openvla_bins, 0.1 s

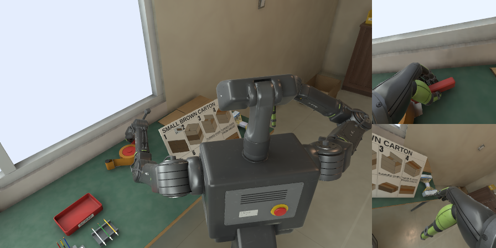R 352 -32 1121, 6 81 58, -10 -57 81, 96, tips 15 -12 123, 21 106 124, 4 106 125, -13 107 122, -28 104 102. L -263 74 1475, 23 50 83, 91 20 -37, 19, tips 15 -27 125, 21 -61 126, 4 -61 125, -13 -60 122, -28 -60 109. Base. Camera 942, -6 -81 -58

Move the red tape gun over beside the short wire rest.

128 128 128 128 128 128 255 128 128 128 128 128 128 128 128 128 128 128 128 128 128 128 128 128 128 128 128 128 5 129 122 125 128 131 127 128 130 127 128 129 127 128 128 128 128 128 128
